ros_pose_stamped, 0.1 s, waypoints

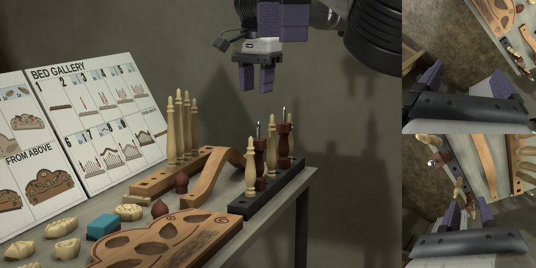R 363 -476 225, 0 0 -100, 64 -77 0, 38. L 442 -77 364, 0 0 -100, 0 -100 0, 94. Base. Camera 729 793 419, -18 -96 -22, -98 19 -1
right_pose: {position: {x: 0.3632, y: -0.4760, z: 0.2249}, orientation: {x: 0.941, y: 0.337, z: -0.002, w: 0.002}}
right_gripper: {position: 0.0378}
left_pose: {position: {x: 0.4423, y: -0.0767, z: 0.3642}, orientation: {x: 1.000, y: 0.000, z: 0.000, w: 0.000}}
left_gripper: {position: 0.0940}
base: {forward: 0.0000, left: 0.0000, turn_left: 0.000}

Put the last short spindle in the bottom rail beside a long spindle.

right_pose: {position: {x: 0.3408, y: -0.4562, z: 0.2009}, orientation: {x: 0.942, y: 0.335, z: 0.000, w: -0.001}}
left_pose: {position: {x: 0.4418, y: -0.0765, z: 0.3635}, orientation: {x: 1.000, y: 0.000, z: 0.000, w: 0.000}}
base: {forward: 0.0002, left: 0.0003, turn_left: 0.000}
